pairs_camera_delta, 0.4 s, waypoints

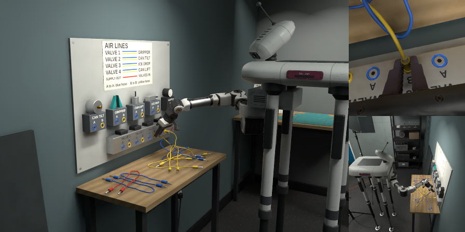R -99 109 2031, -51 73 46, -51 17 -84, 14. Base. Camera 1491, 0 -98 -19

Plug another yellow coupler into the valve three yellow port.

position x=+1 y=+0 z=+0 rotation rx=+0.2 ry=+0.0 rz=+0.4 grip=+13 | base forward=+0 left=+0 turn_left=+0.0
